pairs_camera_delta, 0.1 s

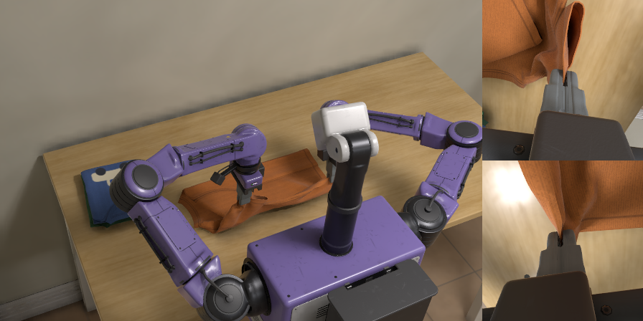R 262 46 1957, 4 81 59, -44 -52 74, 3. L 6 98 1787, -5 68 73, 43 67 -60, 3. Base. Camera 1466, 3 -71 -70

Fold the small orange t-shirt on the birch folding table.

R: position x=-5 y=-9 z=+7 rotation rx=-9.3 ry=+3.1 rz=-3.6 grip=-3 | L: position x=-13 y=-22 z=+14 rotation rx=-2.8 ry=+0.9 rz=-0.9 grip=-2
